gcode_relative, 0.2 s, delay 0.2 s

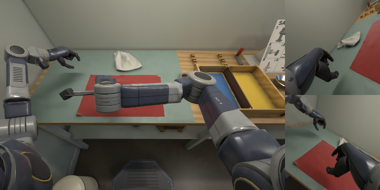R 411 182 1007, 13 30 -95, 97 15 18, 27, tips 15 18 124, 15 76 126, 7 43 74, -10 40 66, -22 39 60. L 644 383 977, 29 -21 -93, -75 55 -36, 24, tips 15 -20 124, 15 -74 126, 7 -43 74, -10 -40 66, -21 -39 59. Base. Head 0 55. Camera 106 2 1431, 57 0 -82, 0 -100 0

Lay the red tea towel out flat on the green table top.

T1 G91 G1 X0.0 Y-0.3 Z-0.1 A-0.1 B0.0 C0.2 S26.8
T2 G91 G1 X0.2 Y0.8 Z0.1 A-0.1 B0.0 C0.5 S24.0
